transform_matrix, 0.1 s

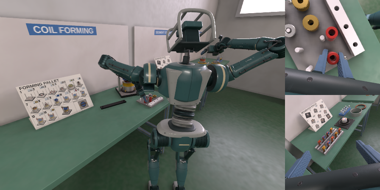R 403 -321 444, 89 0 -47, 1 -100 0, 110. L 314 213 38, 7 -42 -90, -99 -14 0, 23. Base. Camera -742 275 599, 90 -3 -43, -2 -100 2
right matrix: 0.465 0.005 0.885 0.403 0.004 -1.000 0.004 -0.321 0.885 0.002 -0.465 0.444; gripper: 0.110
left matrix: 0.128 -0.990 0.066 0.314 -0.895 -0.143 -0.423 0.213 0.428 -0.005 -0.904 0.038; gripper: 0.023
base: 0.000 0.000 0.000

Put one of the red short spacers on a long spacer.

left matrix: 0.127 -0.990 0.066 0.314 -0.895 -0.143 -0.423 0.213 0.428 -0.006 -0.904 0.045; gripper: 0.000
